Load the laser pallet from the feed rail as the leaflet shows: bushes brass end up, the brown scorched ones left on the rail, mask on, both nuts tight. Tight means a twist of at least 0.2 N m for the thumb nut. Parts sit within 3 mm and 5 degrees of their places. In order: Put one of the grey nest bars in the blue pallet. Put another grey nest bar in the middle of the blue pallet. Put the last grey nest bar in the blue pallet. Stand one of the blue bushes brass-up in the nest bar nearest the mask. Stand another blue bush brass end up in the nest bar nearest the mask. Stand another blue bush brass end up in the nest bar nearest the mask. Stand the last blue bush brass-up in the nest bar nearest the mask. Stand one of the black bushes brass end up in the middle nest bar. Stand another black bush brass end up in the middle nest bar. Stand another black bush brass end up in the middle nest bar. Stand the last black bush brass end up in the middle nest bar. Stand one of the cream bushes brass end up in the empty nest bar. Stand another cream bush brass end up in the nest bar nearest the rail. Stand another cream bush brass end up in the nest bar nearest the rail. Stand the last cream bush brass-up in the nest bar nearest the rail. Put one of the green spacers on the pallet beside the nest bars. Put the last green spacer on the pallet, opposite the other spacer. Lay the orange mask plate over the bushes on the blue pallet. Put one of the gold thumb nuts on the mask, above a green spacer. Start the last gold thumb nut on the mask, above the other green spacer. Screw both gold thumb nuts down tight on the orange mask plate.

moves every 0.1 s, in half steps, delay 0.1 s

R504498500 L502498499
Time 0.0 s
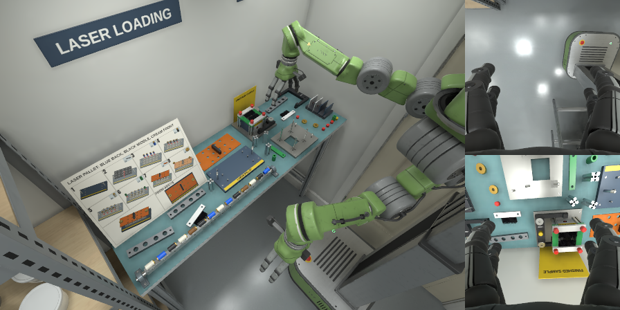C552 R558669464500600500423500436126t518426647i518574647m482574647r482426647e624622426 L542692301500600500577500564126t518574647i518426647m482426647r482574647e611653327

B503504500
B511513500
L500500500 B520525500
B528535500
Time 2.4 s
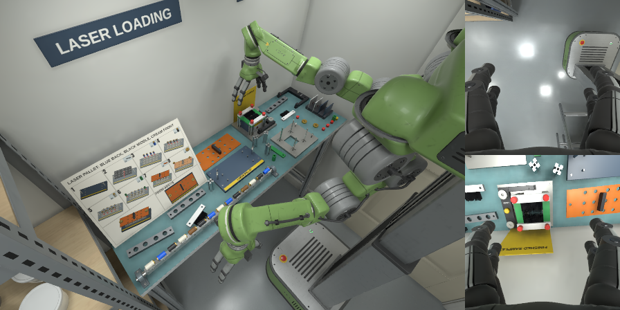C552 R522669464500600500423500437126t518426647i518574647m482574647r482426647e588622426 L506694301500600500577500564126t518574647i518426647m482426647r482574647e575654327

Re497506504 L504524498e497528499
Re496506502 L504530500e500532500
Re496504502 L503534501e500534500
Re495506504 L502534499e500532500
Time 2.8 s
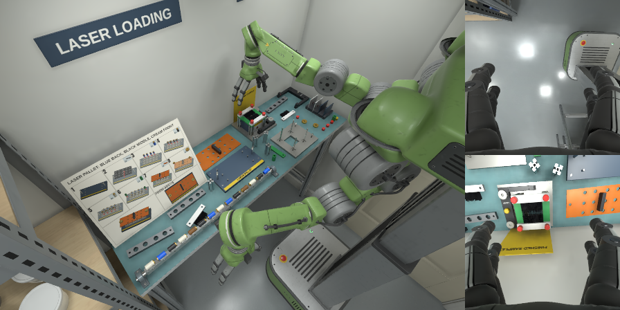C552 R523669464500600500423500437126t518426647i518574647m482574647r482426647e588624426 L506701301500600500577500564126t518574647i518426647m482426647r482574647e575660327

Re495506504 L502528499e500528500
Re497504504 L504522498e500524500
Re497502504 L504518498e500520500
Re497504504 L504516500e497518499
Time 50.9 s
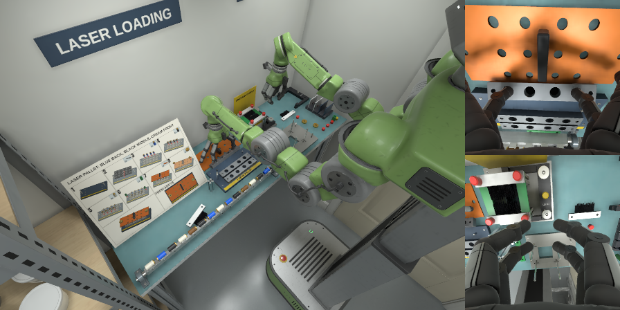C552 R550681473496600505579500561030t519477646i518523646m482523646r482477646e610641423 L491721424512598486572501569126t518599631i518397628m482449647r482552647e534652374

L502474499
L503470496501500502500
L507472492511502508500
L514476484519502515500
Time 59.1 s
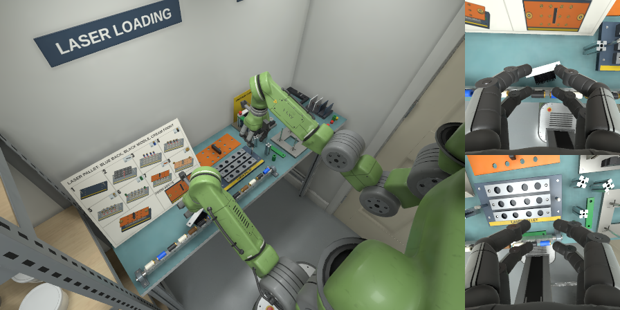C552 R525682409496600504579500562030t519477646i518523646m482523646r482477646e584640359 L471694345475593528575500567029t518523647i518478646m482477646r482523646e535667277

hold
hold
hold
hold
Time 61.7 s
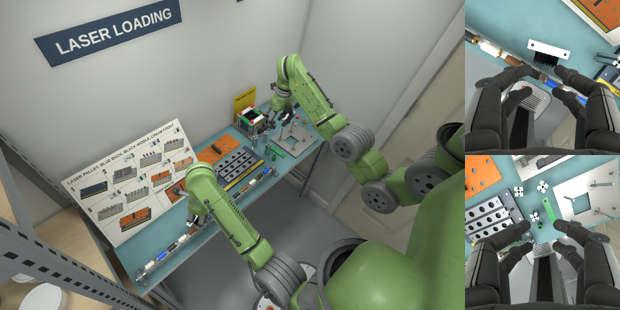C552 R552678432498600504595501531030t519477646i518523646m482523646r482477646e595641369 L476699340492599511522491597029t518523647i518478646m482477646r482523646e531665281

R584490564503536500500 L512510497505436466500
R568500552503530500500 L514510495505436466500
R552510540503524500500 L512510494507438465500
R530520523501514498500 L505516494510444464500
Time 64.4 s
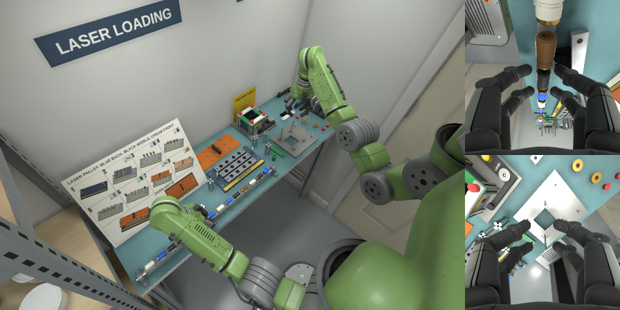C552 R574682450500600506600500497030t519477646i518523646m482523646r482477646e602644379 L479714339533589531432500574029t518523647i518478646m482481647r482519648e522675279

Lm500504500r500495499
Lm500505499r500495499
Lm500505499r500495499
Lm500504499
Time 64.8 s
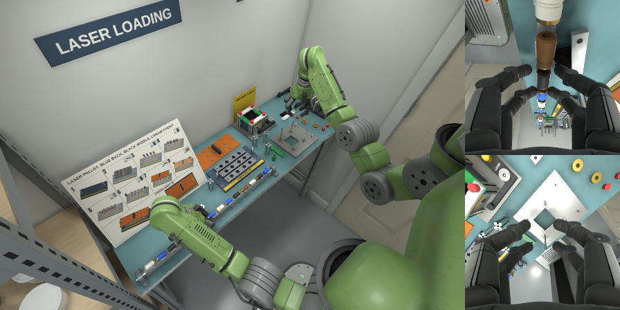C552 R574682450500600505600500497030t519477646i518523646m482523646r482477646e602644379 L479714339533589531432500574029t518523647i518478646m482485647r482515647e522675279

Lm500505499r500495499
Lm500505499
Lm500506499
Lm500506498r500494499
L501492498m500507497r500494498
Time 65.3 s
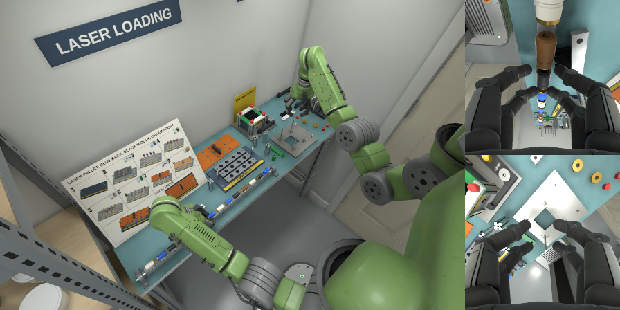C552 R574682450500600506600500497030t519477646i518523646m482523646r482477646e602644379 L479714339533589531432500574029t518523647i518478646m482486648r482515648e522675279

L501482498r500493498
L503468502499500502500
L505454506498504506500
L512442524493514515500
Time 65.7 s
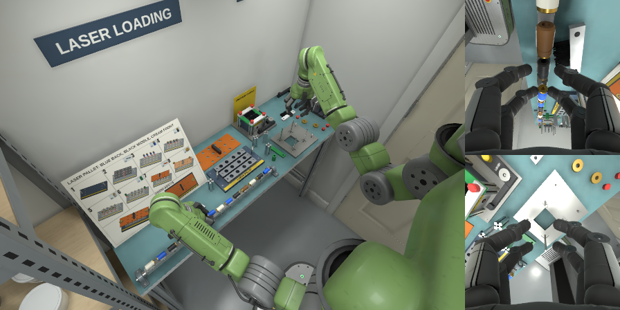C552 R574682450500600506600500497030t519477646i518523646m482523646r482477646e602644379 L479709339532590530433500574029t518523647i518478646m482487647r482515648e522673280

L522440544491522526500
L529450565489532537500
L533466575489540544500
L533478578489542547500
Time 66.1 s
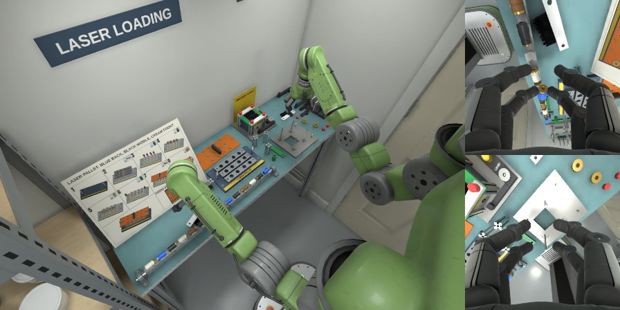C552 R574682450500600506600500497030t519477646i518523646m482523646r482477646e602644379 L483698350516597518450492586029t518523647i518478646m482487647r482515648e524665286

L532486580492544547500
L531492579495548546500
L529496577498548546500
L526500578499546547500
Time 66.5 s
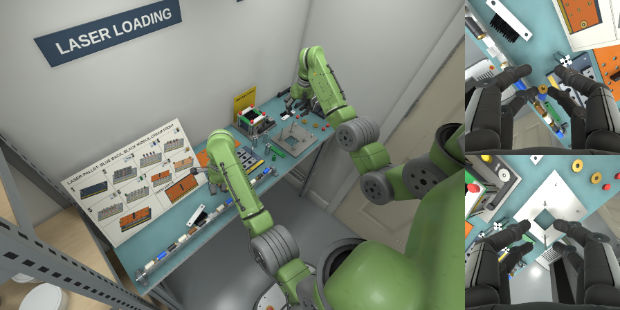C552 R574682450500600506600500497030t519477646i518523646m482523646r482477646e602644379 L489696368486598511487487598029t518523647i518478646m482487647r482515648e530663296

L523504578499548547500
L522506577502548547500
L519508575506546548500
L515512572511544548500
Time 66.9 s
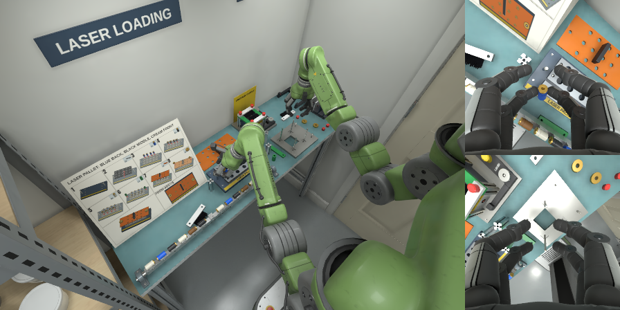C552 R574682450500600505600500497030t519477646i518523646m482523646r482477646e602644379 L493696386457588521527490596029t518523647i518478646m482487647r482515648e537667302

L512514570515542549500
L510518566518538546500
L509524557518534542500
L505530546519528535500
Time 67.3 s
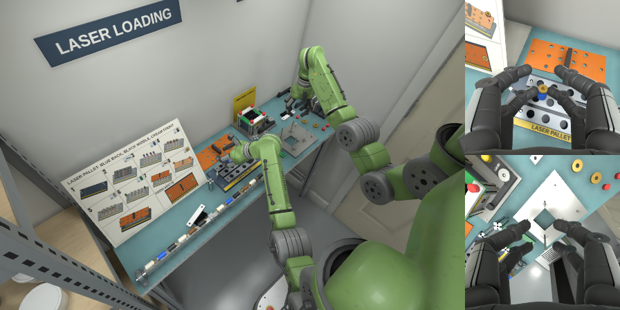C552 R574682450500600505600500497030t519477646i518523646m482523646r482477646e602644379 L496699403439566544556497583029t518523647i518478646m482487647r482515648e543676302

L503536532516520525500
L501536516512512514500
L499532504506506505500
L498518499
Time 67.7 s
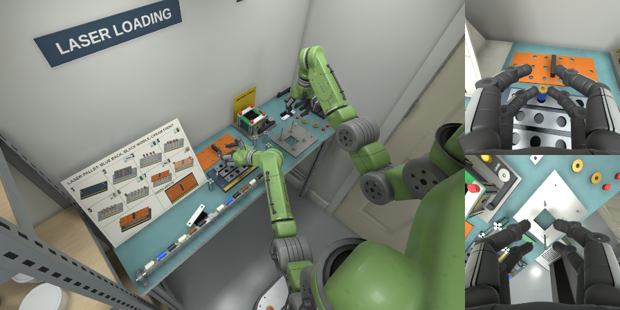C552 R574682450500600505600500497030t519477646i518523646m482523646r482477646e602644379 L497705410436552557567500574029t518523647i518478646m482487647r482515648e545683298

L498506496
hold
hold
hold
L500498497502500501500
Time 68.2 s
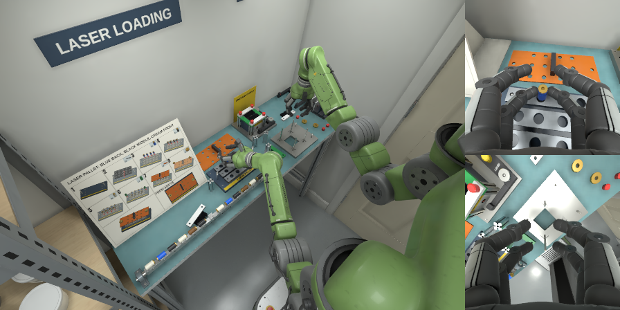C552 R574682450500600505600500497030t519477646i518523646m482523646r482477646e602644379 L497707410437551558567500574029t518523647i518478646m482487647r482515648e545684298

L499498494504500501500
L500498490509500504500
L500500490511500506500
hold
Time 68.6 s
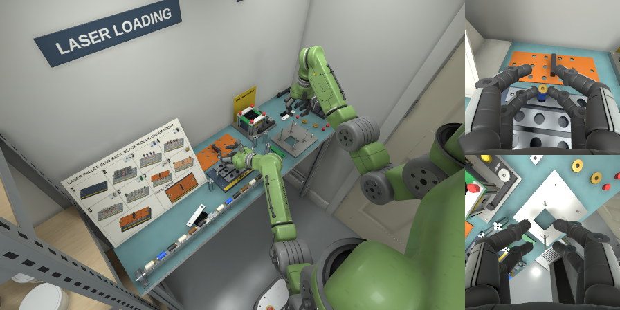C552 R574682450500600505600500497030t519477646i518523646m482523646r482477646e602644379 L497707410436548560567498574029t518523647i518478646m482487647r482515648e545685296

L500506497
L501510498
L500512497
L500512497
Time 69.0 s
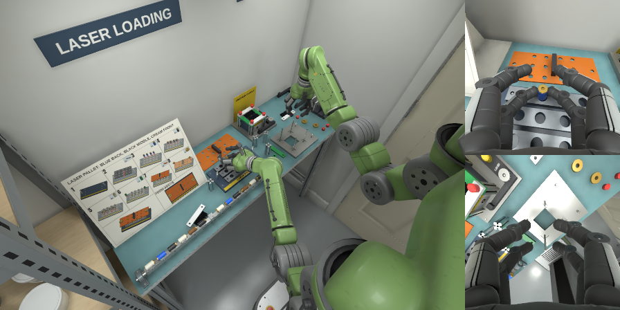C552 R574682450500600505600500497030t519477646i518523646m482523646r482477646e602644379 L497708409435546561567497574029t518523647i518478646m482487647r482515648e546686295

L500514497
L500512497
L500508497
hold
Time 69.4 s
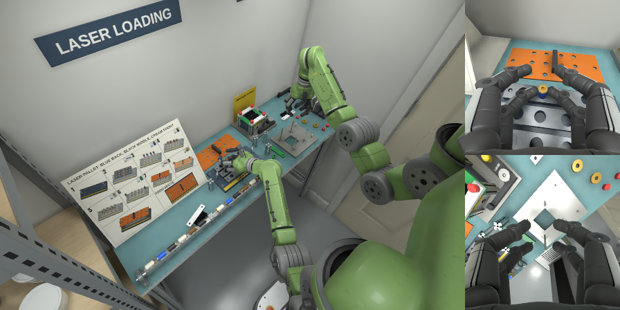C552 R574682450500600505600500497030t519477646i518523646m482523646r482477646e602644379 L497712409435546561567497574029t518523647i518478646m482487647r482515648e545687294

hold
Lm500501500r500498499
L500498497m500501500r500499500
Lt500501500i500499500m500499500r500501500
Lt500502500i500498500m500499500r500502500
L500496497t500503500i500497500m500498500r500502500
L500494497m500498500r500502500
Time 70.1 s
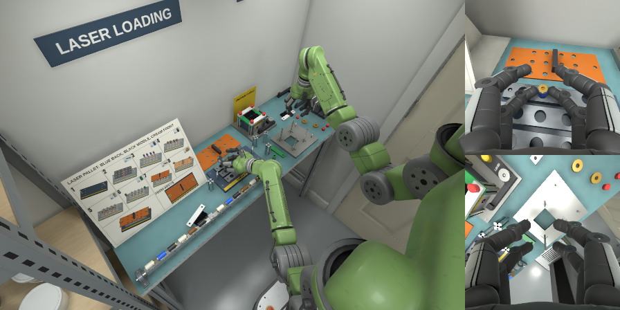C552 R574682450500600505600500497030t519477646i518523646m482523646r482477646e602644379 L497712409435546561567497574032t518525647i518476646m482485647r482517648e545687294

L500488497t500499500i500499500m500497500r500502500
L501480496t500497500i500502500m500492499r500506499
L502470491496496495500
L502466484493490487500
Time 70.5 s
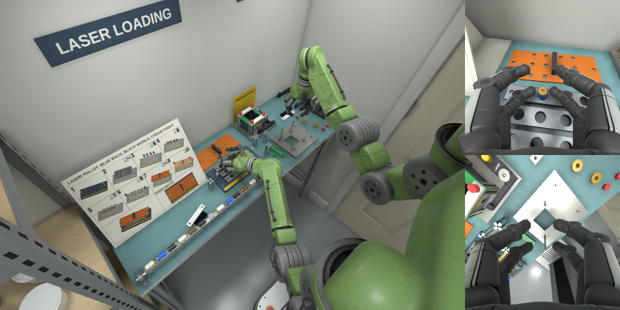C552 R574682450500600505600500497030t519477646i518523646m482523646r482477646e602644379 L497709409435547560567497574032t518524647i518476646m482481647r482520648e546687294

L502468471490482477500
L502476458487474467500
L504482448486466459500
L505488441485460453500
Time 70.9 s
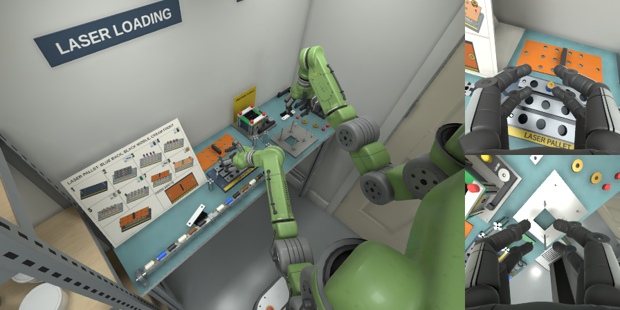C552 R574682450500600505600500497030t519477646i518523646m482523646r482477646e602644379 L497703402438564546554491584030t518523647i518477646m482477646r482523647e545682297

L504492435488456450500
L505492434493454450500
L505492431496454452500
L503494427498454453500
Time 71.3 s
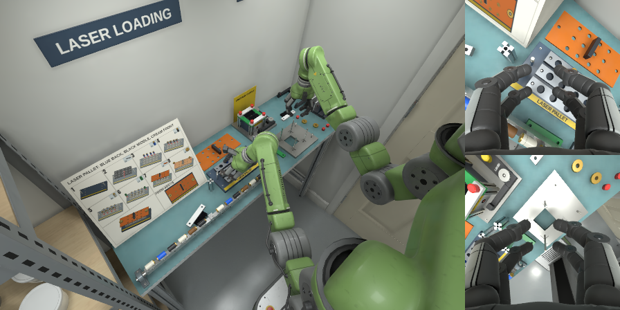C552 R574682450500600505600500497030t519477646i518523646m482523646r482477646e602644379 L499702388455586524520483597030t518523647i518477646m482477646r482523647e542674300

L501494426501452453500
L501494426501452453500
L499496426504454452500
L493498427505454451500
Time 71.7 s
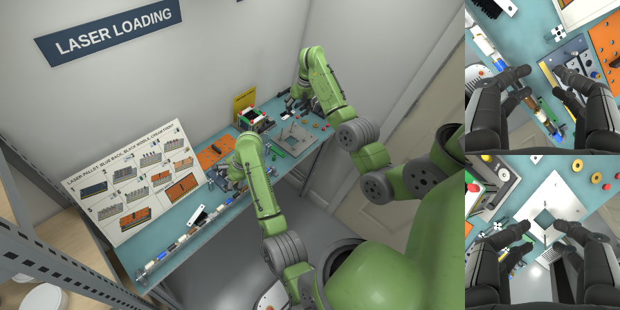C552 R574682450500600505600500497030t519477646i518523646m482523646r482477646e602644379 L501701372481597514479482596030t518523647i518477646m482477646r482523647e538671296

L487502432506458449500
L480508437509460449500
L476518446510466450500
L473528457511472453500
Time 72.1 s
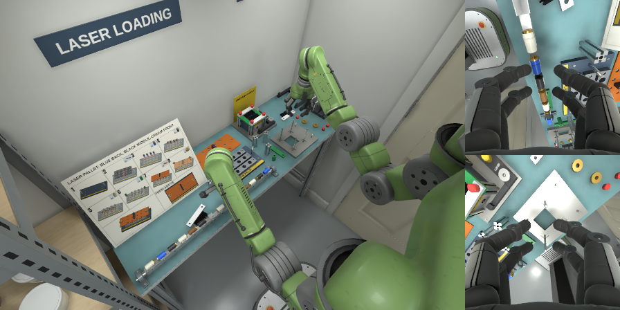C552 R574682450500600505600500497030t519477646i518523646m482523646r482477646e602644379 L499702358513597520446490583030t518523647i518477646m482477646r482523647e532672288

L476540469511482463500
L482546481508490476500e487522485
L490540490504494485500e493516492
L499530494
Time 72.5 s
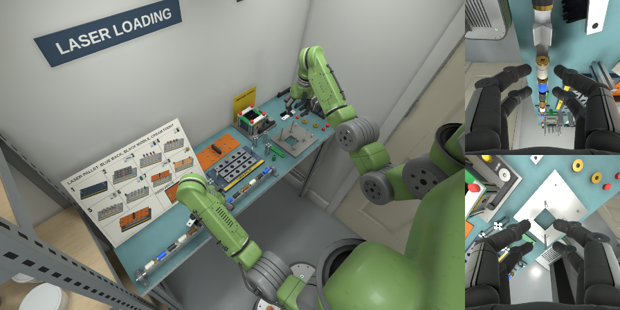C552 R574681450500600506600500497030t519477646i518523646m482523646r482477646e602644379 L495711353533590530434499576030t518523647i518477646m482477646r482523647e527677283

L500514497
hold
L501500498
hold
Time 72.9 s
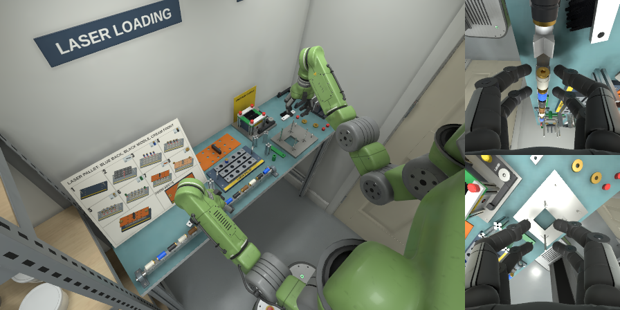C552 R574682450500600505600500497030t519477646i518523646m482523646r482477646e602644379 L494714353534589530434500575030t518523647i518477646m482477646r482523647e527679283

Lm500503501r500496500
Lr500497501
Lr500497501
Lm500503501r500496500
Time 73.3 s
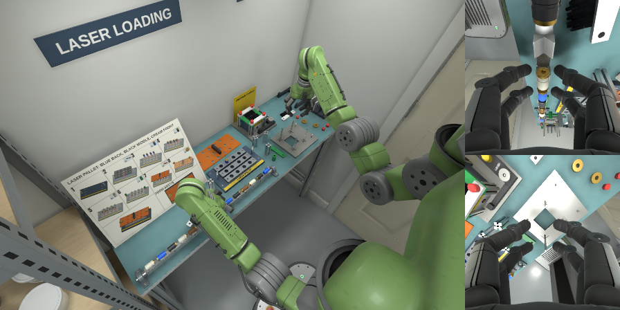C552 R574682450500600505600500497030t519477646i518523646m482523646r482477646e602644379 L494714353534589530434500575030t518523647i518477646m482479647r482521648e527679283

Lm500504500r500495499
Lm500504500r500495499
Lm500505499r500495499
Lm500505499r500495499
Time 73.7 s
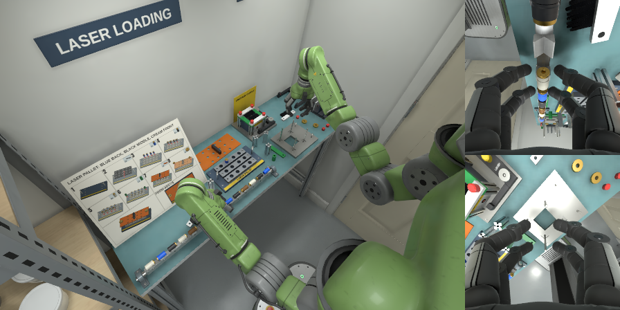C552 R574682450500600505600500497030t519477646i518523646m482523646r482477646e602644379 L494714353534589530434500575030t518523647i518477646m482483648r482516647e527679283

Lm500505499r500496500
Lm500504499r500496500
Lm500504500
Lm500504500r500494499
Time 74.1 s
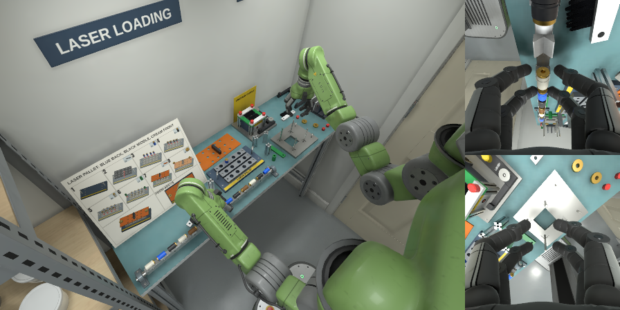C552 R574682450500600505600500497030t519477646i518523646m482523646r482477646e602644379 L494714353534589530434500575030t518523647i518477646m482486647r482515648e527679283

Lm500505499r500493498
Lm500506498
L501498498m500507498
L500492497
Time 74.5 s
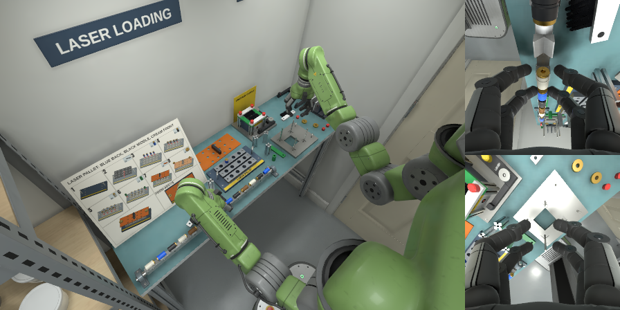C552 R574682450500600505600500497030t519477646i518523646m482523646r482477646e602644379 L494714353534589530434500575030t518523647i518477646m482486648r482515648e527679283

L501482498
L503468500500500503500
L505452506498502506500
L511440521494508518500
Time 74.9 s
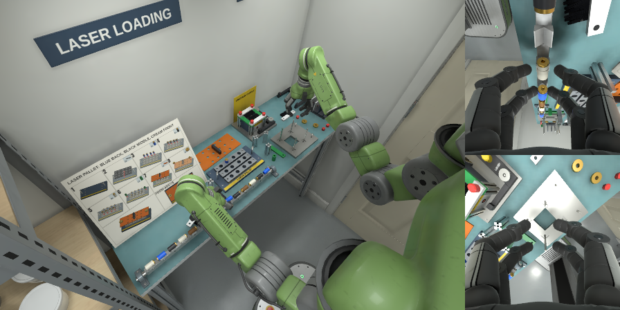C552 R574682450500600505600500497030t519477646i518523646m482523646r482477646e602644379 L494709353533590530434499575030t518523647i518477646m482487648r482515648e527677283

L520434540489514532500
L525442559483524542500e516436552
L527454573481532551500
L525468577483536555500
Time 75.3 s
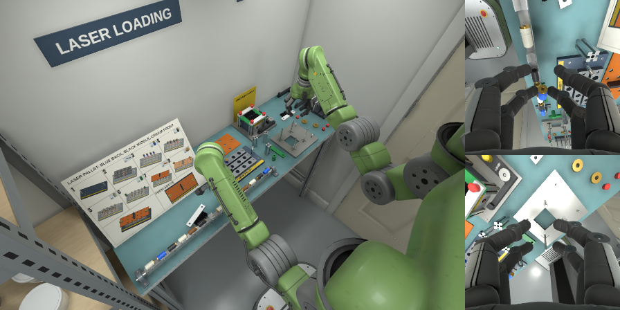C552 R574681450500600506600500496030t519477646i518523646m482523646r482477646e602643379 L498696363512598517447492584030t518523647i518477646m482487648r482515648e529666291

L522480577484540553500
L517484576484542551500
L515492577486542552500
L512500577489542554500
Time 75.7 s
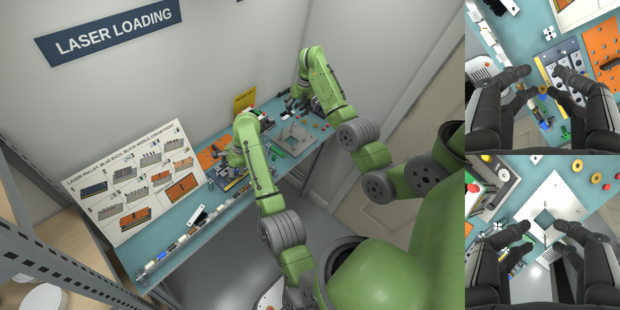C552 R574682450500600506600500497030t519477646i518523646m482523646r482477646e602643379 L501692381476597505479489597030t518523647i518477646m482487648r482515648e535658305

L511506578492542554500
L509514580493540555500
L508524582498536556500
L509532577502530554500
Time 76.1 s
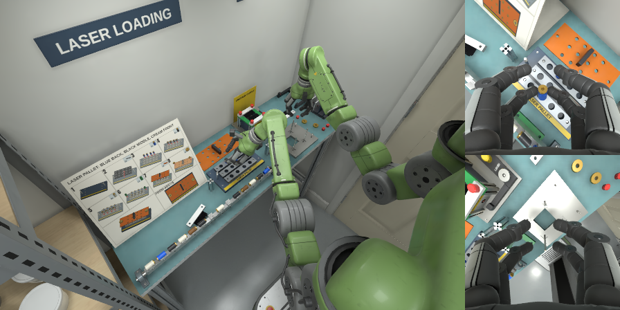C552 R574682450500600506600500497030t519477646i518523646m482523646r482477646e602643379 L503694399441580510512496599030t518523647i518477646m482487648r482515648e544659316

L508538569505524549500
L506544555507520540500
L505546539508514529500
L503540522505508516500
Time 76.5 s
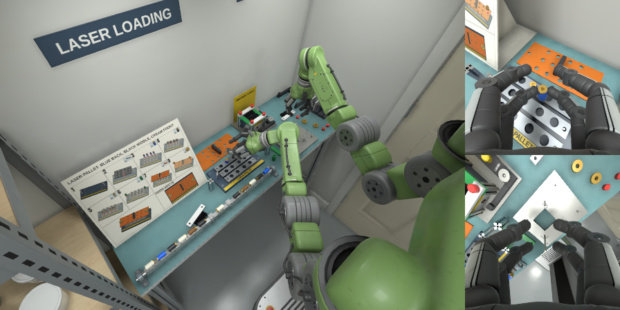C552 R574682450500600506600500497030t519477646i518523646m482523646r482477646e602643379 L504701414420556523528501596030t518523647i518477646m482487648r482515648e551665321

L500532507504504508500
L498518499
hold
L498500496
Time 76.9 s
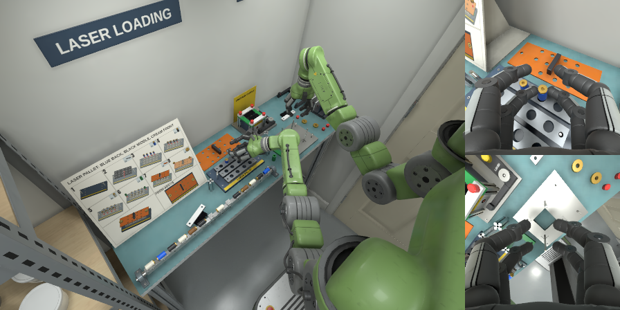C552 R574682450500600505600500497030t519477646i518523646m482523646r482477646e602643379 L504707416418551526530501595030t518523647i518477646m482487648r482515648e552667323

hold
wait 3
L498498496
hold
hold
